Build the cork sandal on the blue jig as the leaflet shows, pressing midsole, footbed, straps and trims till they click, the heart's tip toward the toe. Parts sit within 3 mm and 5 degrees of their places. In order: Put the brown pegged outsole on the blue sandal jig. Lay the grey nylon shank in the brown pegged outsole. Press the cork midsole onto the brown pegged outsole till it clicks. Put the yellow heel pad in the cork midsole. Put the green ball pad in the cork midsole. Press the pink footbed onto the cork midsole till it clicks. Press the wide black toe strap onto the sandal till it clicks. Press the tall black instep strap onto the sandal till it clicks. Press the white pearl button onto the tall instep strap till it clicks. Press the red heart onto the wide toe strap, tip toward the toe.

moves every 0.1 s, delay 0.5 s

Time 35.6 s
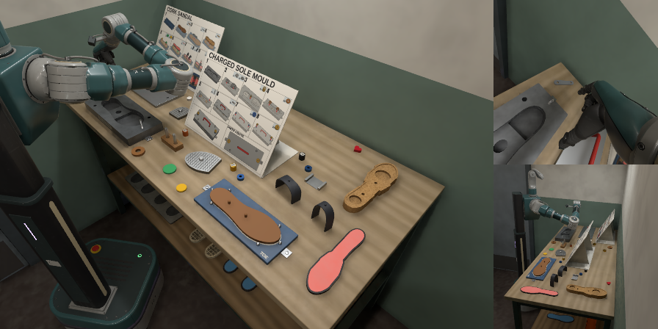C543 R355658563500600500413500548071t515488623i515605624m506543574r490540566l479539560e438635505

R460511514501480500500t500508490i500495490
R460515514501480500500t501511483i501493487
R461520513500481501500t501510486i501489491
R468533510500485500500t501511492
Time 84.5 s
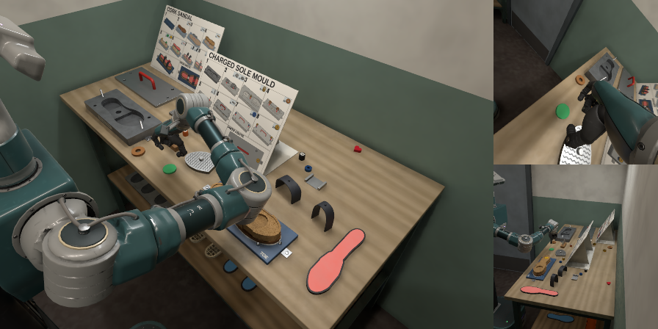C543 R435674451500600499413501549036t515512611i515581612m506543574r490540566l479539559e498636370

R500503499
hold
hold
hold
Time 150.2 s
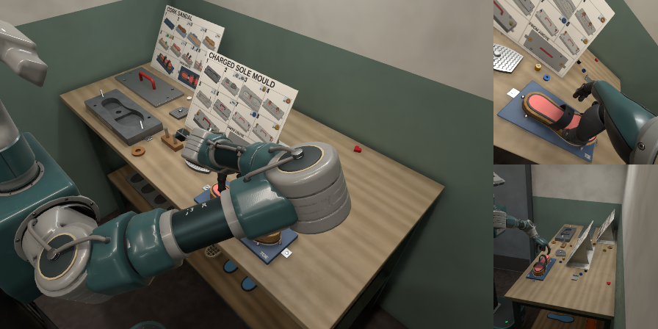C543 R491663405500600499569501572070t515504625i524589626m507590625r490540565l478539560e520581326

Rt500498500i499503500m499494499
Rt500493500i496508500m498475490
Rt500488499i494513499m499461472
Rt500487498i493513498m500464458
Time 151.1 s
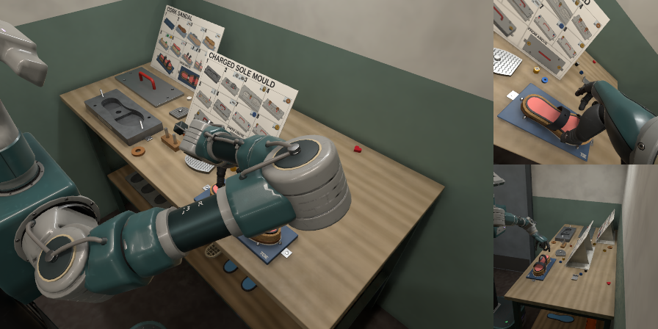C543 R491658405500600498569501572068t515495624i519601625m504555605r490540566l478539560e519579325

hold
hold
B500501500
B501505500
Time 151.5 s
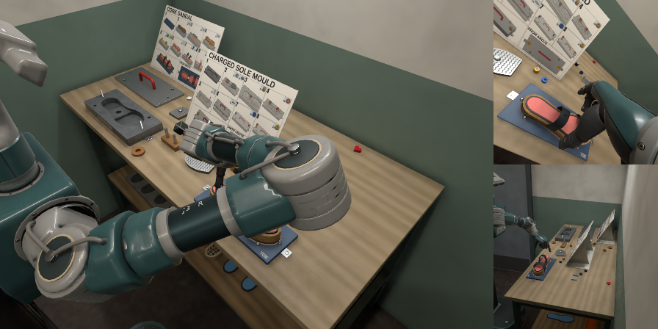C543 R491658405500600498569501572072t515488623i515606624m506543578r490540566l478539560e519579325

B503512500
B505520500
B507528500
B508536500
B510543499
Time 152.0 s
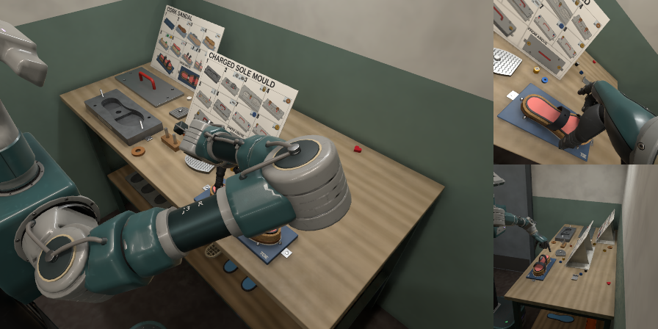C543 R491658406500600499569501572072t515488623i515606624m507544574r490540566l478539560e519579325

B512549499
B513554499
B514559500
B515564500
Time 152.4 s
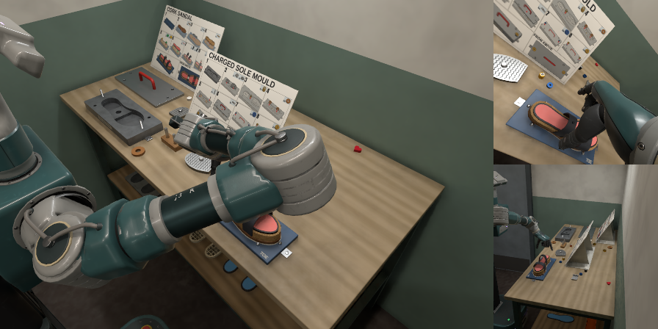C543 R486658413500600499569501572072t515488623i515606624m507544574r490540566l478539560e515578332

B516568499
B517571499
B517573499
B518574500
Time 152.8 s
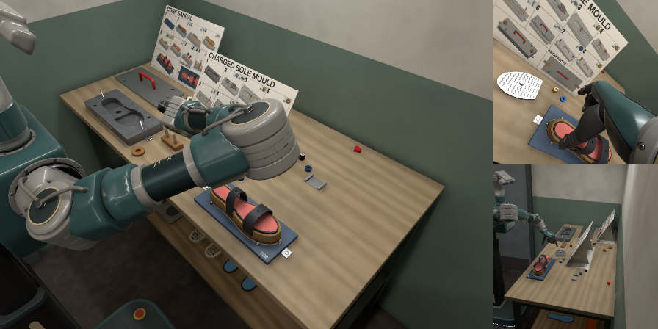C543 R475658431500600498570501572072t515488623i515606624m507544574r490540566l478539560e504578348

B518575499
B518574499
B517573499
B517571500
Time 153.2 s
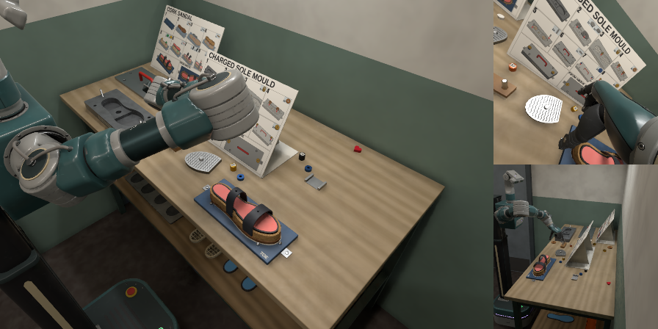C543 R460658455500600498570501572072t515488623i515606624m507544574r490540566l478539560e490578371

B516568499
B516565499
B514560499
B513555500
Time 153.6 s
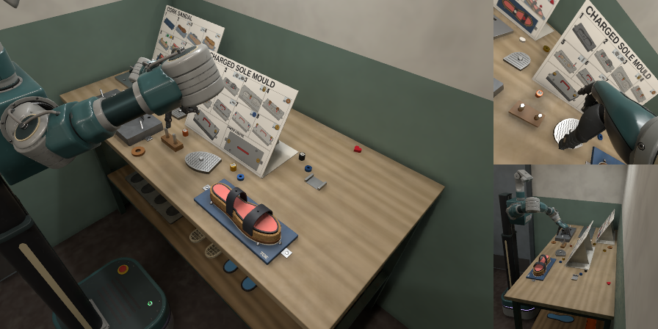C543 R443658481500600498570501571072t515488623i515606624m507544574r490540566l478539560e473579397

B511549500
B510543500
B509536499
B507529499
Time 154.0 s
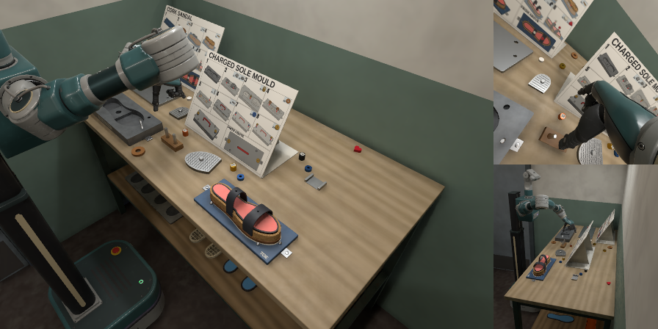C543 R429658505500600498570501571072t515488623i515606624m507544574r490540566l478539560e458579421

B505521499
B503513500
hold
hold
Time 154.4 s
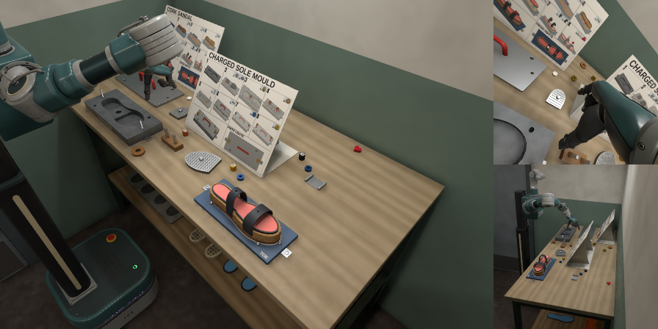C543 R418658522501600498570501571072t515488623i515606624m507544574r490540566l478539560e447579439

hold
B500501500
hold
hold
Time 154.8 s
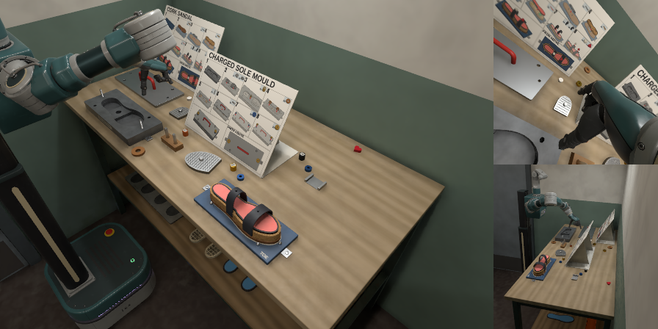C543 R414658529501600498570501571072t515488623i515606624m507544574r490540566l478539560e441579447

hold
hold
hold
hold
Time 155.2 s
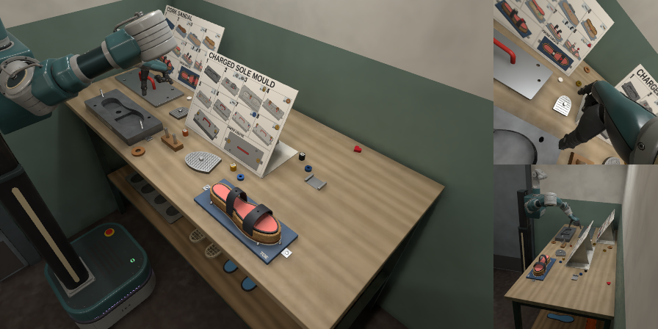C543 R414658528500600499570501571072t515488623i515606624m507544574r490540566l478539560e441579448

hold
hold
hold
hold
